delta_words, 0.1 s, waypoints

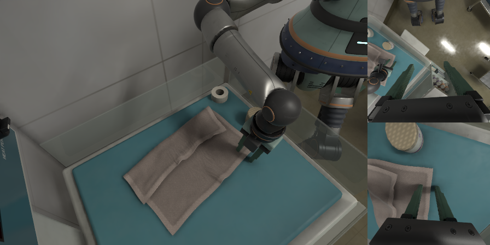R 134 555 283, -10 99 11, 69 15 -71, 32. L 426 269 296, 0 100 0, 98 0 -21, 80. Camera 573, -5 81 58, 100 7 0

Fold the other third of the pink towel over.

R down 4 L right 0
